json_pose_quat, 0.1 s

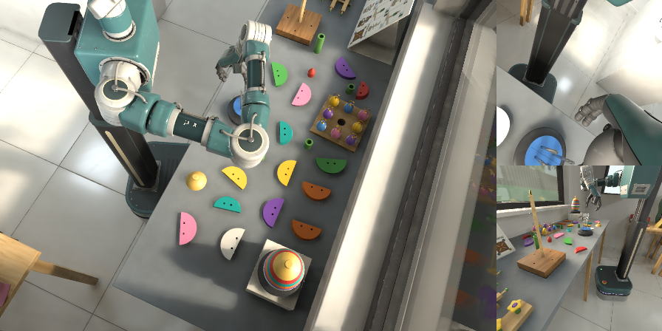R 339 76 1017, 24 -8 -97, -91 32 -25, 65, tips 15 7 125, 24 87 126, 7 87 125, -10 40 67, -21 39 60. Base. Camera 384 -652 2061, 1 38 -93, 100 6 4
{"arm": {"position": [0.339, 0.076, 1.017], "rotation": [0.073, -0.573, 0.810, -0.103], "gripper": 0.065, "thumb": [0.015, 0.007, 0.125], "index": [0.024, 0.087, 0.126], "middle": [0.007, 0.087, 0.125], "ring": [-0.010, 0.040, 0.067], "little": [-0.021, 0.039, 0.060]}, "base": [0.000, 0.000, 0.000]}

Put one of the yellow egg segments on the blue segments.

{"arm": {"position": [0.368, 0.040, 1.019], "rotation": [0.058, -0.574, 0.812, -0.083]}}
